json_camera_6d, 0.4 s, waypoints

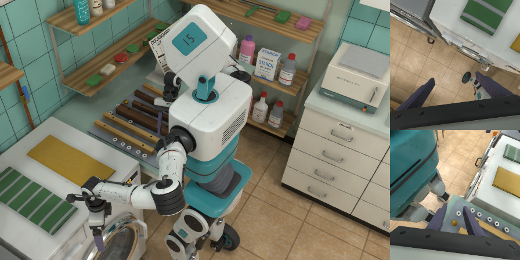R -134 26 1807, -13 95 27, -98 -16 9, 50. L -338 370 1459, -4 71 70, -9 -70 71, 128. Base. Camera 2254, 5 -71 -71
{"right": {"position": [-0.134, 0.026, 1.807], "rotation": [-0.134, 0.248, -0.959, -0.982, -0.165, 0.095], "gripper": 0.050}, "left": {"position": [-0.338, 0.370, 1.459], "rotation": [-0.995, 0.031, -0.095, -0.090, -0.703, 0.706], "gripper": 0.128}, "base": [0.000, 0.000, 0.000]}

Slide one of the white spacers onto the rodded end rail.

{"right": {"position": [-0.150, 0.049, 1.844], "rotation": [-0.314, 0.083, -0.946, -0.904, -0.329, 0.271], "gripper": 0.034}, "left": {"position": [-0.338, 0.370, 1.459], "rotation": [-0.996, 0.026, -0.088, -0.081, -0.703, 0.707], "gripper": 0.128}, "base": [0.000, 0.000, 0.000]}
